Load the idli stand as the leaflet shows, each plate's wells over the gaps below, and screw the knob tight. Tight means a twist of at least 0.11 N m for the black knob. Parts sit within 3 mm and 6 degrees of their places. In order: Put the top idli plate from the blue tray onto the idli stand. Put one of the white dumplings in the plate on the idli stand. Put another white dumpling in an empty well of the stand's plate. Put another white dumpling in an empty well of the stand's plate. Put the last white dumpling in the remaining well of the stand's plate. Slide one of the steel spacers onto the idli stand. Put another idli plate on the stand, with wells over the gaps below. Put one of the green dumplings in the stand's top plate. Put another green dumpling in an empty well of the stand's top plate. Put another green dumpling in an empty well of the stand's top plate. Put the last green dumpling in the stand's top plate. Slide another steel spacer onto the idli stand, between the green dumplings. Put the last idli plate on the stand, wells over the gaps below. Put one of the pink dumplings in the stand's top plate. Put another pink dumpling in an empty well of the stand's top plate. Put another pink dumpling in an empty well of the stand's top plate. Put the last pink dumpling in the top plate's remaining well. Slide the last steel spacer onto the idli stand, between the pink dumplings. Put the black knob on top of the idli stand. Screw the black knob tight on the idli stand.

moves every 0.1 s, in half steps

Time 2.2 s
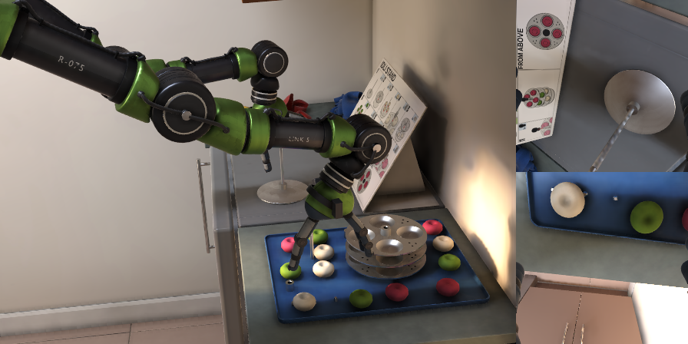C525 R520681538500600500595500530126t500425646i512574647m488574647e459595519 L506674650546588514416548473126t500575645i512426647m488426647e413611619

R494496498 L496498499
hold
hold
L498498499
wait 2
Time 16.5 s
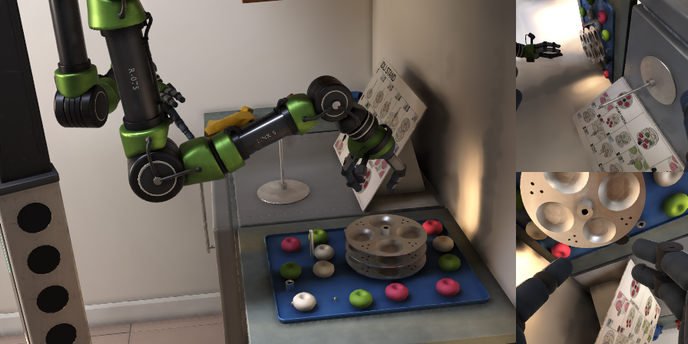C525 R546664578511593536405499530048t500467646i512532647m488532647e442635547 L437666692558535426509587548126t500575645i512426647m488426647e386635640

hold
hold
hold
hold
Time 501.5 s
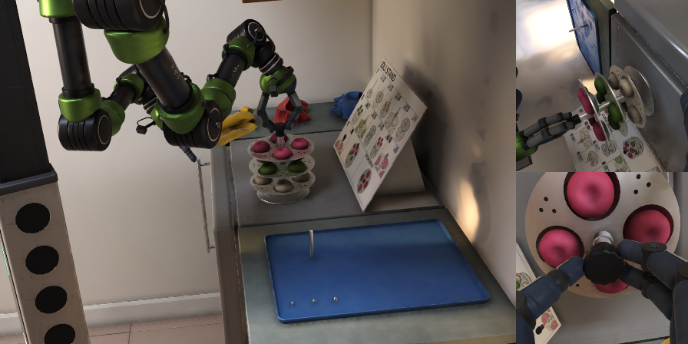C525 R500666674499600500400499506025t500479645i512521647m488521646e455633596 L437682691558535426509587548126t500575645i512426647m488426647e386650639

R499500497501516498500
R499500497500522500500
R499500497500526500500
R499498497500526500500
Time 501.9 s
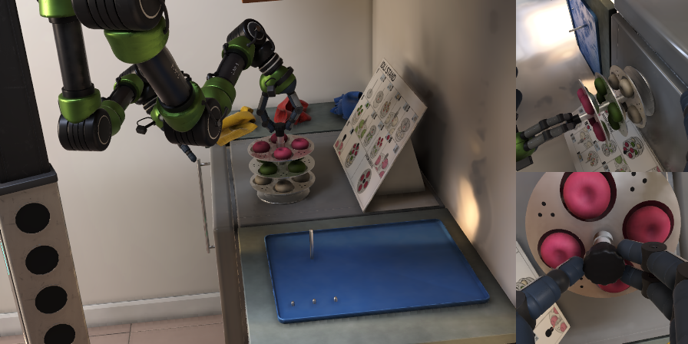C525 R500667673500600500401500516025t500479645i512521647m488521646e455632597 L437682691558535426509587548126t500575645i512426647m488426647e386650639

R499498497500528500500
R498498496500528500500
R499498497500528500500
R499498497500526500500
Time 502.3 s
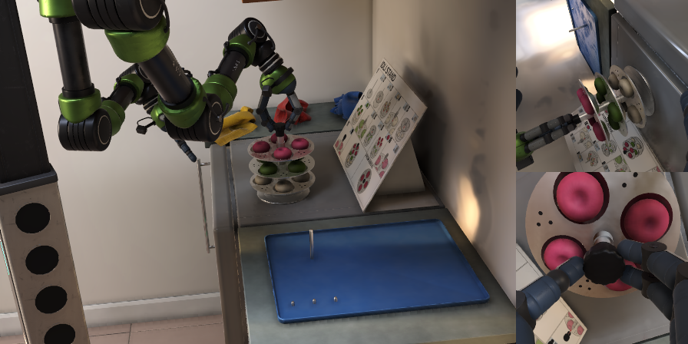C525 R500666673500600500405500530025t500479645i512521647m488521646e456631599 L437682691558535426509587548126t500575645i512426647m488426647e386650639

R499498497500526500500t500506498i500495498m500497499
hold
hold
hold
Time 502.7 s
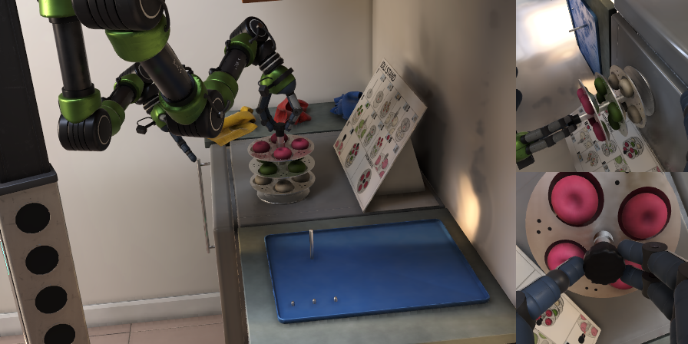C525 R500666673499600500409500540026t500478645i512521647m488521646e456629601 L437682691558535426509587548126t500575645i512426647m488426647e386650639

R499498497500502500500
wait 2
Rt500505499i500496499m500497499
Rt500502500i500499500m500499500
Rt500499500i500501500m500501500
Rt500498500i500502500m500502500
Rt500497500i500503500m500504500
Rt500496500i500504500m500504500
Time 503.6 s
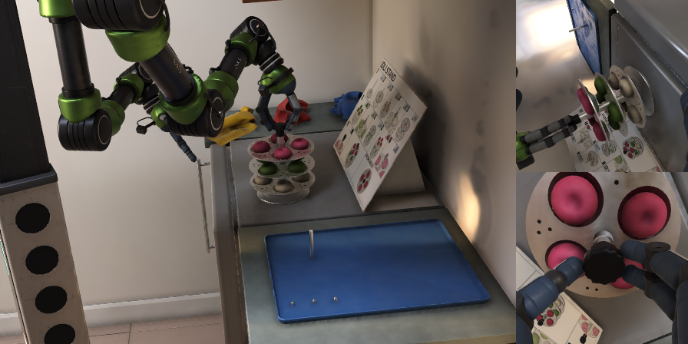C525 R500666673499600500409500541031t500476645i512524647m488524646e456629601 L437682691558535426509587548126t500575645i512426647m488426647e386650639

Rt500497500m500502500
Rm500501500
R498498496500498500500t500499500m500501500
R498500496501486498500t500499500
R498500496501468498500
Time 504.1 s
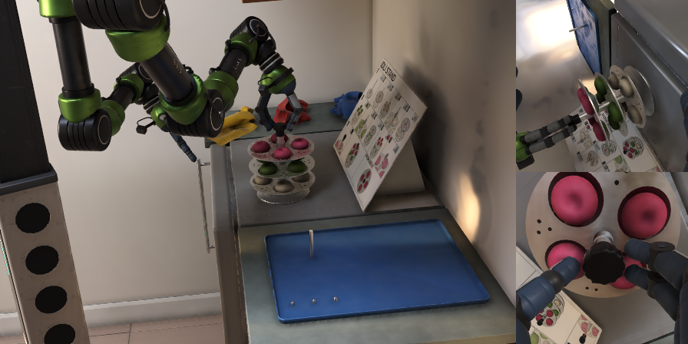C525 R500666673500600500408500540036t500473645i512526647m488526646e456629601 L437682691558535426509587548126t500575645i512426647m488426647e386650639

R499500497501436498500
R499500497500404500500
R499498497500380500500
R499498497500372500500
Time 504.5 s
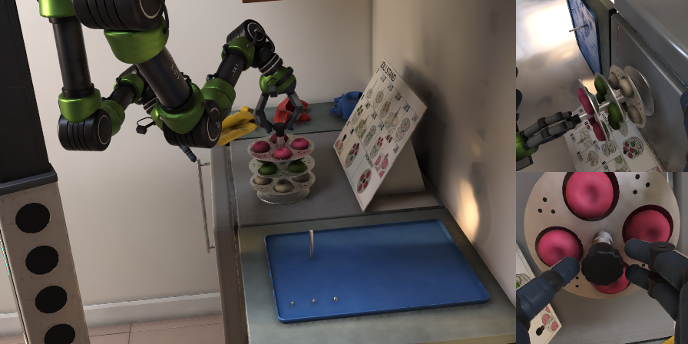C525 R500667674499600499400499498037t500473645i512526647m488526646e455634595 L437682691558535426509587548126t500575645i512426647m488426647e386650639

R501498498501382498500
R501498498502402497500
R501498498504434498500
R500498500503464499500
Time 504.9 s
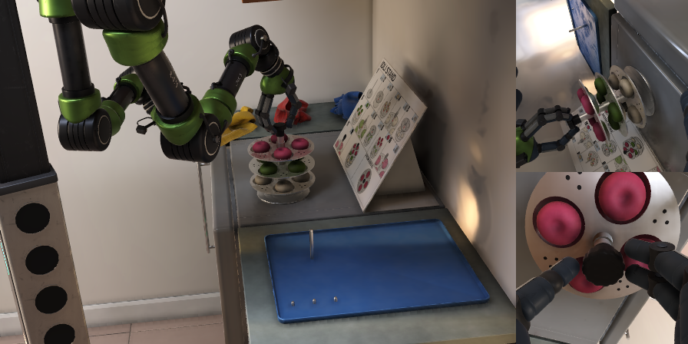C525 R500667674500600499417500445037t500473645i512526647m488526646e454638588 L437682691558535426509587548126t500575645i512426647m488426647e386650639

hold
R499500497
hold
hold
Rt500504500i500495499m500496500
